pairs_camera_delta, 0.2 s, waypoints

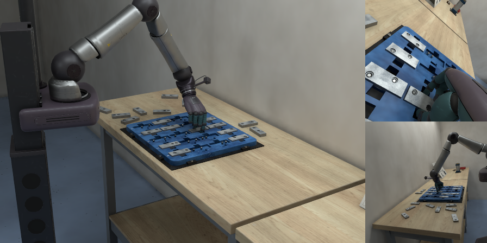R 65 29 2067, 0 93 36, 46 32 -83, 16, tips 14 24 124, 15 68 125, 7 43 69, -10 40 62, -19 34 62. Base. Camera 810, 0 -93 -37

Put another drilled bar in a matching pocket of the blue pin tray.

position x=-5 y=-37 z=+16 grip=+18 thumb thumb_x=+1 thumb_y=-14 thumb_z=+0 index index_x=+0 index_y=+13 index_z=+0 middle middle_x=+0 middle_y=+0 middle_z=+4 ring ring_x=+0 ring_y=+0 ring_z=+2 little little_x=-1 little_y=+4 little_z=-2 | base forward=+0 left=+0 turn_left=+0.0
